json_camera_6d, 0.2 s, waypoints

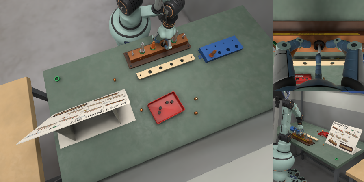R 163 -287 821, 3 30 95, 99 15 -7, 44, tips 0 -30 132, 26 15 132, -26 15 133. Base. Camera 760, -2 -30 -95
{"arm": {"position": [0.163, -0.287, 0.821], "rotation": [0.162, -0.942, 0.295, 0.986, 0.147, -0.074], "gripper": 0.044, "thumb": [0.000, -0.030, 0.132], "index": [0.026, 0.015, 0.132], "middle": [-0.026, 0.015, 0.133]}, "base": [0.000, 0.000, 0.000]}

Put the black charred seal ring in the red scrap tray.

{"arm": {"position": [0.164, -0.283, 0.834], "rotation": [0.162, -0.941, 0.296, 0.986, 0.147, -0.075], "gripper": 0.044, "thumb": [0.000, -0.031, 0.133], "index": [0.025, 0.015, 0.132], "middle": [-0.026, 0.015, 0.133]}, "base": [0.000, 0.000, 0.000]}
